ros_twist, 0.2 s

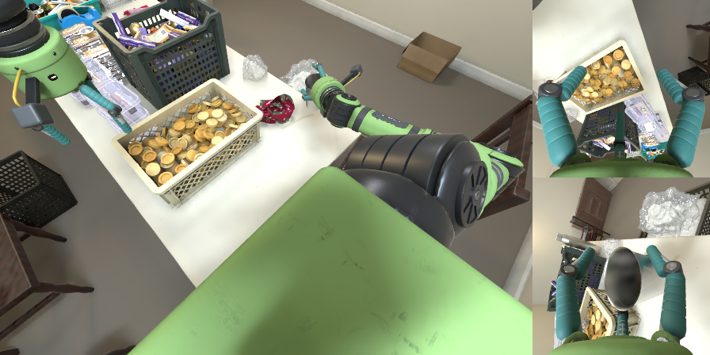R 418 -586 215, 75 -56 -35, -66 -66 -36, 80. L 501 -27 381, 0 0 -100, 0 100 0, 102. Camera 96 -46 681, 34 -34 -88, -70 -71 0

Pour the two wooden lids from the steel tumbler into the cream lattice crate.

right_twist: {linear: {x: 0.106, y: 0.122, z: 0.161}, angular: {x: -0.59, y: 0.02, z: 0.43}}
right_gripper: {position: 0.071}
left_twist: {linear: {x: 0.000, y: 0.000, z: 0.000}, angular: {x: 0.00, y: 0.00, z: 0.00}}
left_gripper: {position: 0.102}
